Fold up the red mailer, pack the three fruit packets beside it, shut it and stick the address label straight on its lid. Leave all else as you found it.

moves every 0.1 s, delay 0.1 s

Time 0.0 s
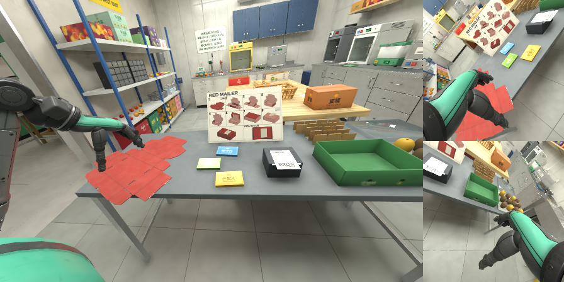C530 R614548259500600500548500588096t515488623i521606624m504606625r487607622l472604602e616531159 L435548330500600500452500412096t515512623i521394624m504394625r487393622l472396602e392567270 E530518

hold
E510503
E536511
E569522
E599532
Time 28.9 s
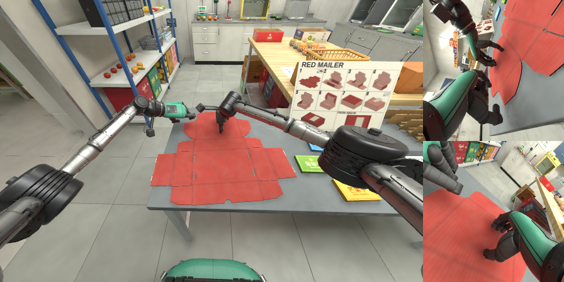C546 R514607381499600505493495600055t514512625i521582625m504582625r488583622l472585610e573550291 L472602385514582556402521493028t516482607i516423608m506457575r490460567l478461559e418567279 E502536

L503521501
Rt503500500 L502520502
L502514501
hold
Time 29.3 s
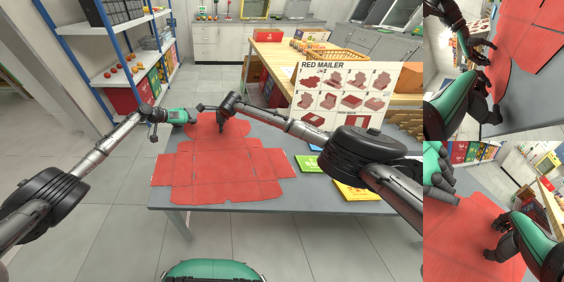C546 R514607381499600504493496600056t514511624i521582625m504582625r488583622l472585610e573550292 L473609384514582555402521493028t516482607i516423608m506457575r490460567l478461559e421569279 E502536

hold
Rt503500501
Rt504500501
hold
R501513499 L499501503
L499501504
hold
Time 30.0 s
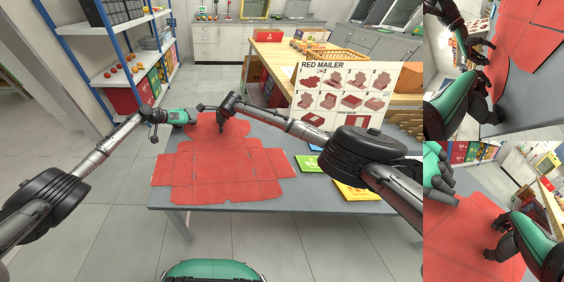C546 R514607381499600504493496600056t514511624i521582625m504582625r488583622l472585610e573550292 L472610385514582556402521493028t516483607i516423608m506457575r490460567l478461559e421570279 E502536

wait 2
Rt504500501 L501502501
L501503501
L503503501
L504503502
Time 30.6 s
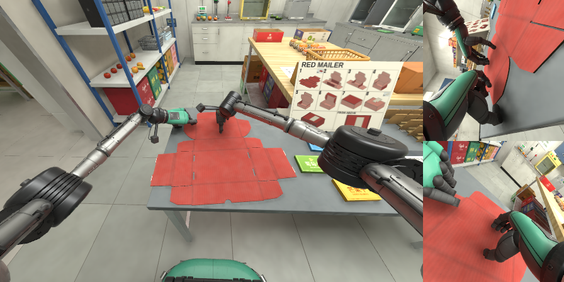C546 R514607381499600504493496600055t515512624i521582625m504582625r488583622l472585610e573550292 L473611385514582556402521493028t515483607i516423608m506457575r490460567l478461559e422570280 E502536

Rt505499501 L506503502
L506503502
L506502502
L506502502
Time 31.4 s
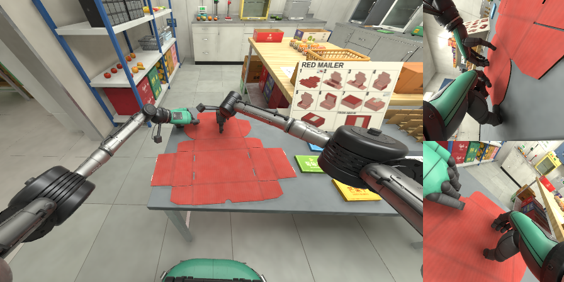C546 R514607381499600504493496600055t515512624i521582625m504582625r488583622l472585610e573550292 L475610385513582556402520493028t515483607i516423608m506457575r490460567l478461559e423570280 E502536

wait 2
L501502501
Lt502499499
L502501501
L502499501
L503496501
L503493501
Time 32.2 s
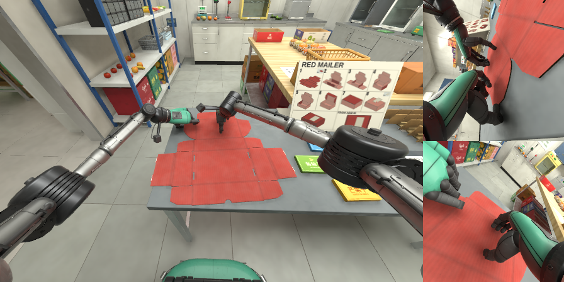C546 R514607381499600504493496600056t515511624i521582625m504582625r488583622l472585610e573550291 L475610385513582556402520493028t517483606i516423608m506457575r490460567l478461559e423570280 E502536

Rt505499501 L504491501
L505490501
L506489501
L508487501t500499499
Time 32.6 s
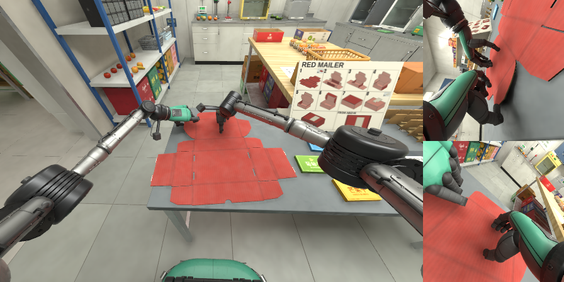C546 R514607381499600504493496600056t515511624i521582625m504582625r488583622l472585610e573550291 L476607385513582555402521493028t517483607i516423608m506457575r490460567l478461559e422569280 E502536

L510486502
L512487502t499499499
L513489502
L514492503
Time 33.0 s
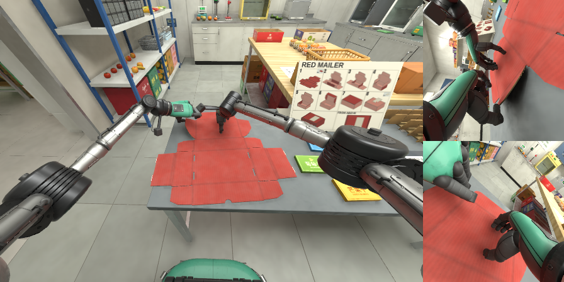C546 R514607381499600504493496600055t515512624i521582625m504582625r488583622l472585610e573550292 L479601386513582556402521493028t517483607i516423608m506457575r490460567l478461559e422567281 E502536

L515500504498499498500
Rt505498501 L512507505497497496500
L512506504498498495500t500501500
L512501503499499495500
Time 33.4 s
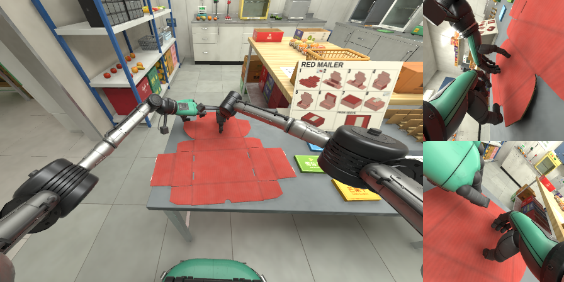C546 R514607381499600504493496600056t516511625i521582625m504582625r488583622l472585610e573550291 L485601386515583554403524491027t516482606i516423608m506457575r490460567l478461559e425567283 E502536

L511498503500500493500
L508498502501500491500
Rt504498500 L497500501501500489500
L488502501501500487500
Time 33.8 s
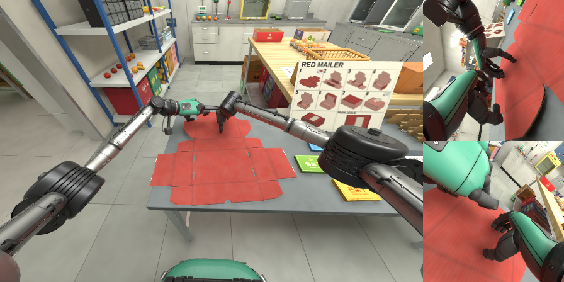C546 R514607381499600504493496600056t516511625i521582625m504582625r488583622l472585610e573550291 L489599387524580554407535491028t516482606i516423608m506457575r490460567l478461559e428569283 E502536

L483505501501500486500
L483507500502500486500
L486509500502500486500
L488510500501500487500
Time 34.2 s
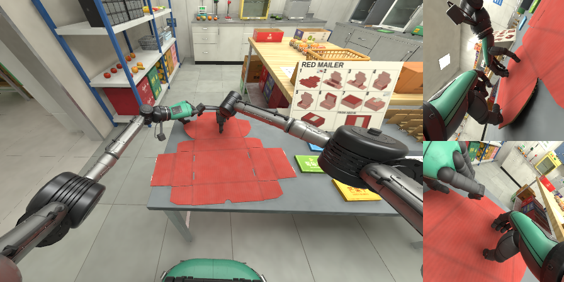C546 R514607381499600504493496600056t515511624i521582625m504582625r488583622l472585610e573550291 L483601386540572556416553492028t516482606i516423608m506457575r490460567l478461559e428574279 E502536

L493507501500500491500
hold
hold
hold
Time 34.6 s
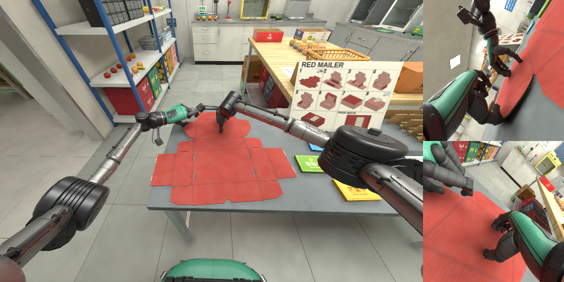C546 R514607381499600504493496600056t515511624i521582625m504582625r488583622l472585610e573550291 L481602386548567557422562492028t516483606i516423608m506457575r490460567l478461559e430576278 E502536

hold
L500502502
Lt499501500
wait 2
L497504501500498500500t501495500i501505500
L495505501500497500500
L494505501500497500500i500505500
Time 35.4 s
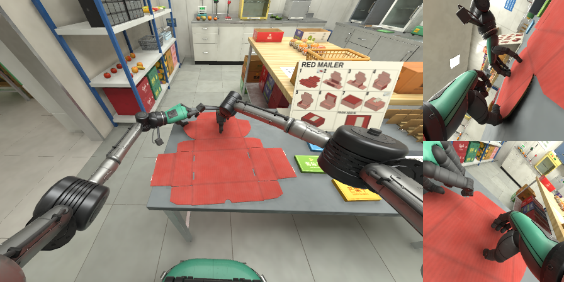C546 R514607381499600504493496600056t515511624i521582625m504582625r488583622l472585610e573550291 L480603386547567557422562491027t515482607i516424608m506457575r490460567l478461559e430576278 E502536

L494505501500497500500t501498500i500505500
L494506500500497500500i500505500
Rt504499501 L495505500500497500500t501499500i501505500
L497504501t501497500i501505500
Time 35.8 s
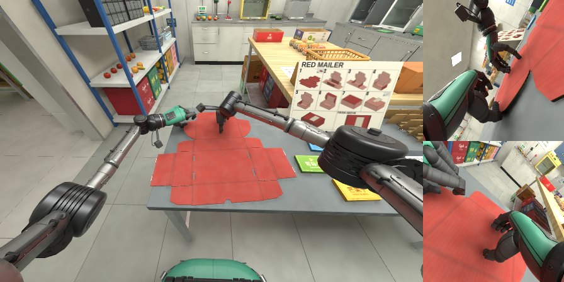C546 R514607381499600504493496600056t515511624i521582625m504582625r488583622l472585610e573550291 L478604386544567559422562488018t517477606i517431608m506457575r490460567l478461559e428578276 E502536

Lt501497500i501505500
Lt500496500i500505500
Lt500496500i500505500
Lt500496500i500505500
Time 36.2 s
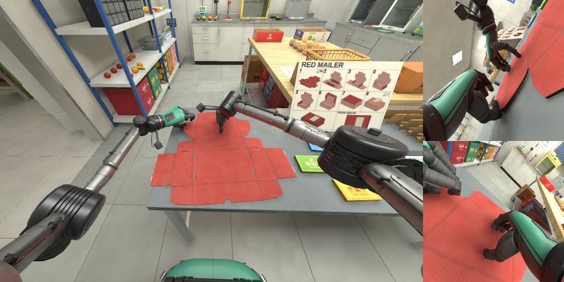C546 R514607381499600504493496600056t515511625i521582625m504582625r488583622l472585610e573550292 L477605386543567560422561487012t517474606i518437608m506457575r490460567l478461559e428579275 E502536

Lt501496500i501506500
Rt503498500 Lt501496500i501506500
Lt501496500i501506500
Lt500496500i500506499
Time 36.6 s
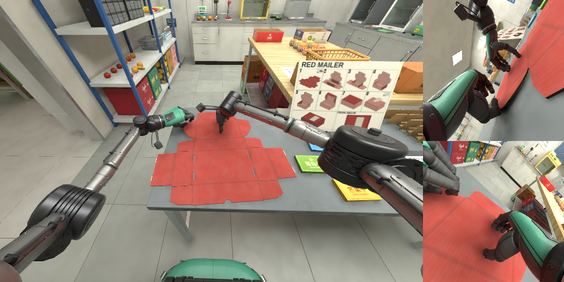C546 R514607381499600504493496600056t515511625i521582625m504582625r488583622l472585610e573550291 L477605386543567560422561487004t517469607i519443608m506457575r490460567l478461559e428579275 E502536

Lt500496499i500504499
Lt500496499
Lt500496500
Lt500496500
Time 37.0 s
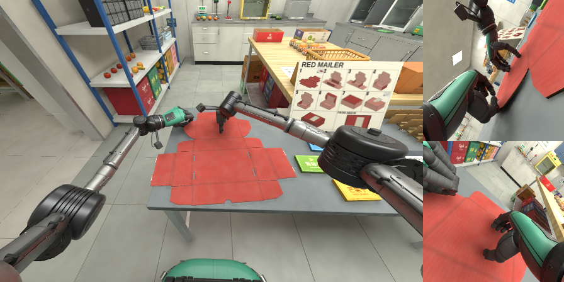C546 R514607381499600504493496600056t515511624i521582625m504582625r488583622l472585610e573550291 L477605386543567560422562487000t517465606i519449608m506457575r490460567l478461559e428579275 E502536

Rt504498501 Lt500496500
Lt500495500
Lt500495500
Lt501496497i501505497m500500499r500500499
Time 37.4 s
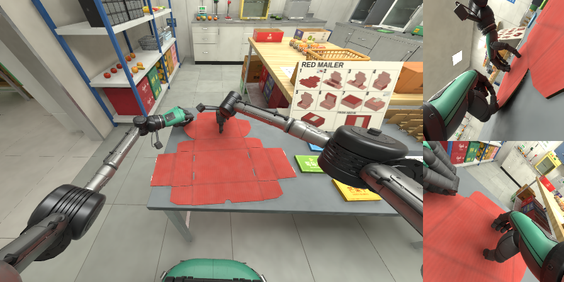C546 R514607381499600504493496600056t515511624i521582625m504582625r488583622l472585610e573550291 L477605386543567560422562487000t517461607i519448608m506457575r490460567l478461559e428579275 E502536

Lt502489492i503512492m500500497r500500497l501500498
Lt503482486i504518486
Lt504480486i505519486m500500497r500500497l501500497
Lm500500497r500500497
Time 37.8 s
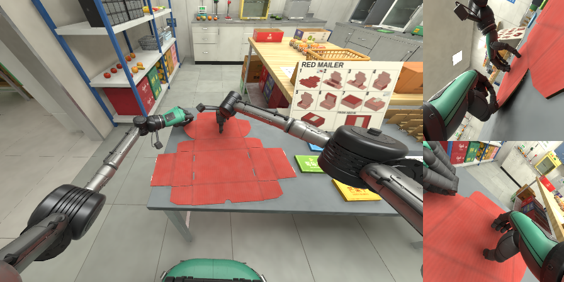C546 R514607381499600504493496600056t515511624i521582625m504582625r488583622l472585610e573550291 L477605386543567560422562487000t517459606i519449607m506457572r490460564l479460557e428579275 E502536

Lm500500497r500500497l500500498
Lt503481487i504517487m500500497r500500497l500500498
Lt503482488i504516488m500500497r500500497l500499498
Lm500500497l500499498
Lm500500497r500499498l500499498
Ll500499498
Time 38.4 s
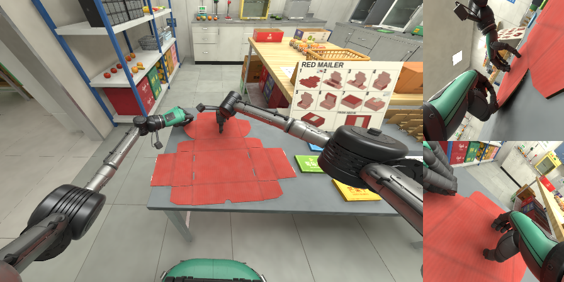C546 R514607381499600504493496600056t515511624i521582625m504582625r488583622l472585610e573550291 L477605386543567560422562487000t517459606i519450608m507456566r490460559l479459553e428579275 E502536

Lm500499498r500499499
Lr500499499
hold
Lr499499499
Lr499499499
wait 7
Rt505498500
hold
Rt505498501
hold
Rt505499501
hold
hold
hold
hold
hold
hold
Rt504499501
hold
hold
hold
hold
hold
Rt504498500
hold
hold
hold
hold
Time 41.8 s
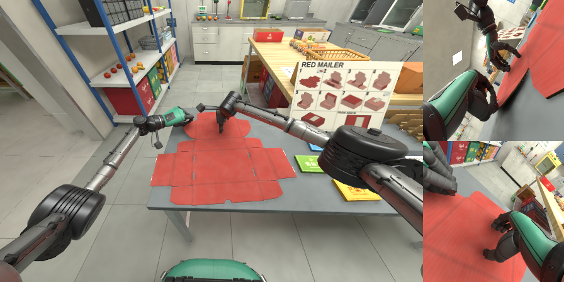C546 R514607381499600504493496600056t515511624i521582625m504582625r488583622l472585610e573550291 L477605386543567560422562487000t517459606i519450608m507455564r490458557l478459552e428579275 E502536

hold
hold
hold
hold
hold
Rt504499501
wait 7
Rt504499500
hold
hold
hold
L501495502499501505500t503485490i503512490m500500501r500500501l500500501
L502488503499502510500t501498498i500497497m500501504r500500502l501501503e488488506
L502484504499503512500t499515501i498482500r500502506l500501503
Rt504500501 L501487503499503512500t498523501i497477501m500501508r500501504l500501504
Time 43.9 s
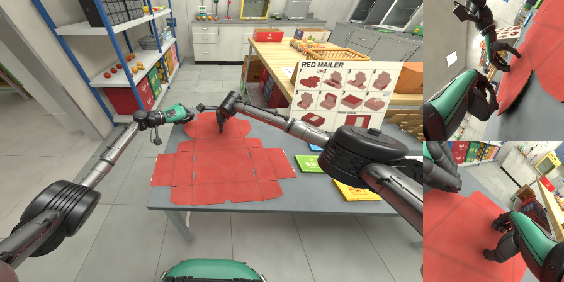C546 R514607381499600504493496600056t515511624i521582625m504582625r488583622l472585610e573550291 L477602386538571559417554488000t517459605i519447606m507456566r490458559l478459553e425576276 E502536

R500514500 L495498501499503514500i497480501
L488511499499503517500t499512500i499489500m500500505r500500502
R500514499 L484517499499503518500l500500502
L484517499499503517500i500498500r500500502
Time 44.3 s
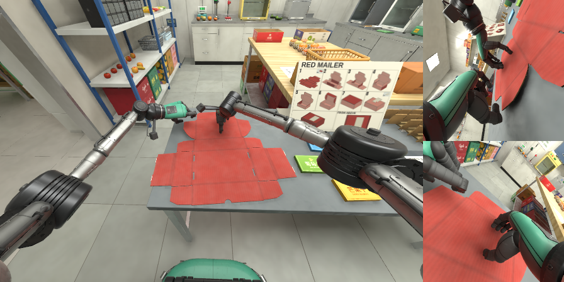C546 R514607381499600504493496600056t515511624i521582625m504582625r488583622l472585610e573550292 L474602386523579557406534491026t515482607i516425607m507457573r490459563l478460557e422571279 E502536

L492520500499502511500r500500502
L500520501t501500499r500500502l501500501
L503514501
Rt504501501 L501506502
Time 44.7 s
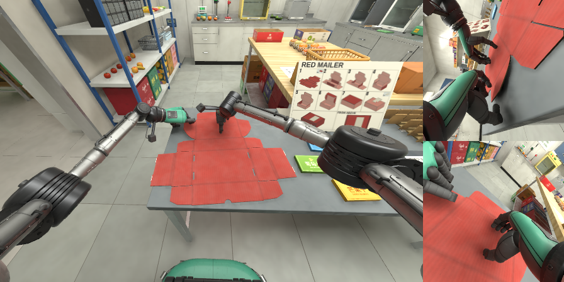C546 R514607381499600504493496600056t515511624i521582625m504582625r488583622l472585610e573550292 L471610385514582556402521493027t516482607i516424607m507457574r490459565l478460558e421570279 E502536

Ll500501501
hold
L502501502
L508502502l501500500
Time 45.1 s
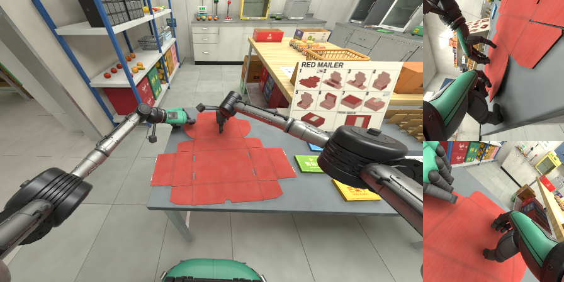C546 R514607381499600504493496600055t515512624i521582625m504582625r488583622l472585610e573550292 L471610385514582556403521493027t517482606i516424607m507457574r490459566l478461559e422570279 E502536

L514502502
L517502502
Rt505500501 L515501503
L511499504499499501500
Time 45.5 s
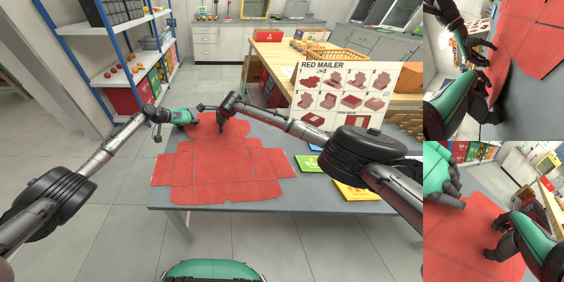C546 R514607381499600504493496600055t515512624i521582625m504582625r488583622l472585610e573550292 L477610386514582556403521494027t517482606i516424607m507457574r490459566l479461559e424570280 E502536

L507495504498498500500
L505491503t499501500
L506489502
L507488502
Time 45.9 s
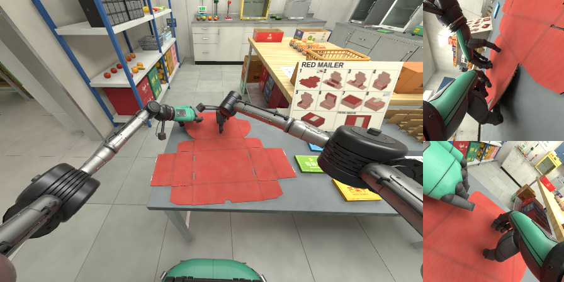C546 R514607381499600504493496600056t515511625i521582625m504582625r488583622l472585610e573550292 L480607386513583555403521491028t517483607i516424607m507457574r490459566l479461559e425569282 E502536

L507488503e498493504
L508489503499499499500
L510489504498499496500
Rt505500500 L513493503499499495500t499499499
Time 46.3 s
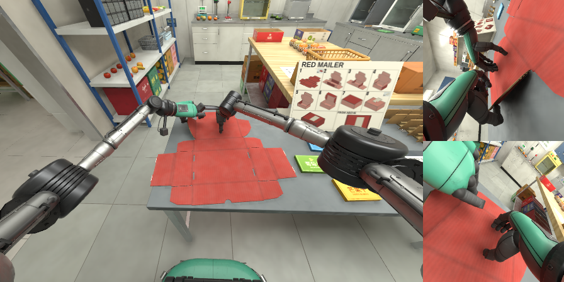C546 R514607381499600504493496600056t515511625i521582625m504582625r488583622l472585610e573550292 L483602387514583554403522490029t517484607i516424607m507457574r490459566l479461559e425567283 E502536

L513496502500500495500
L512498501500500494500
L508499502500500492500t499499499
L498501501501500489500
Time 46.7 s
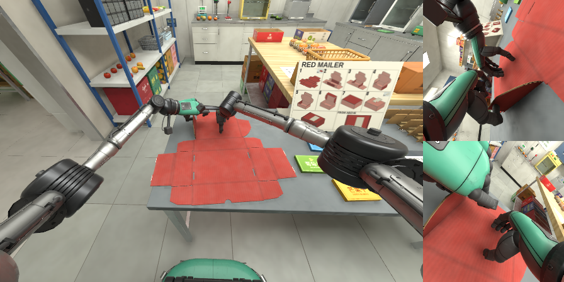C546 R514607381499600504493496600056t515511624i521582625m504582625r488583622l472585610e573550292 L488600387521581554405531490028t516483607i516424607m507457574r490459566l479461559e427568283 E502536

L489503501501500487500
R500513499 L484506501501500486500t500499500
L484508501501500486500
L485510500501500486500
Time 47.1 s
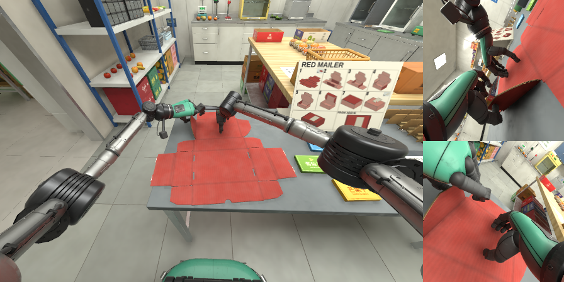C546 R514607381499600504493496600056t515511624i521582625m504582625r488583622l472585610e573550292 L484600387536575556413549491027t515482606i516424607m507457574r490459566l479461559e428572280 E502536

L488509500501500487500
L493507501501500492500
Lt501501500
hold
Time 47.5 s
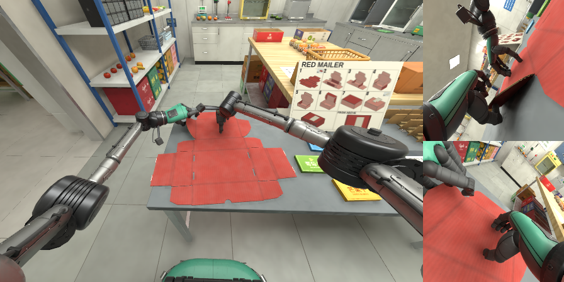C546 R514607381499600504493496600056t515511624i521582625m504582625r488583622l472585610e573550291 L481602386547567557422562492027t515482606i516424607m507457574r490459566l479461559e430575279 E502536

L499502501
R500514500
Rt505501501 Lt500497500i500503500
L498503502500498500500t500495500i500505500
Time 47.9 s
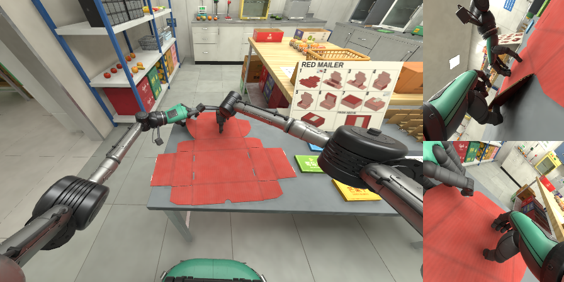C546 R514607381499600504493496600056t515511624i521582625m504582625r488583622l472585610e573550292 L481602386547567557421561492028t516483606i516424607m507457574r490459566l479461559e430576279 E502536

L495505502499497500500
L494505501499497500500t500501500i501505500
L494505501500497500500t500503500i501505500
L494506501500497500500i501505500
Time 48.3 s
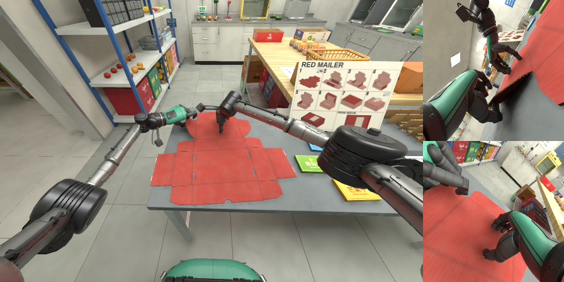C546 R514607381499600504493496600056t515511624i521582625m504582625r488583622l472585610e573550292 L479604386545568558422561489021t516480607i517430607m507457574r490459566l479461559e429577277 E502536

L495505501500497500500i500505500
L497503501t500501500i500505500
Rt504501501 Li500505500
Li501505500
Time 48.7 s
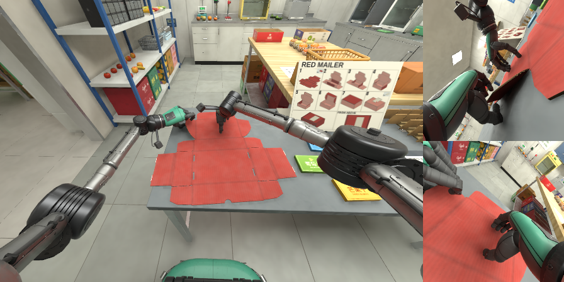C546 R514607381499600504493496600056t515511624i521582625m504582625r488583622l472585610e573550292 L477605386543568560422561487021t516482607i518435607m507457574r490459566l479461559e428578275 E502536

Li501505500
Li501505500
Li500505500
Li500505500
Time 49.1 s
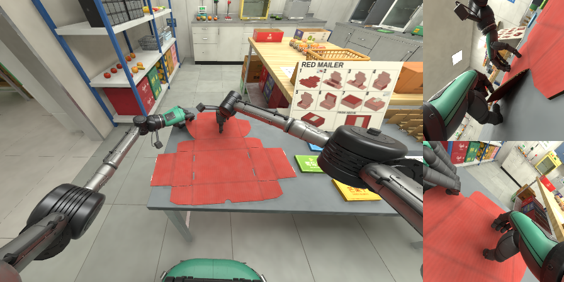C546 R514607381499600504493496600056t515511625i521582625m504582625r488583622l472585610e573550292 L477605386543568560422561487018t516482607i519442608m507457574r490459566l479461559e427578275 E502536

Li500505500
Li501505500
Lt500495499i501503498
Lt500499500i500501500
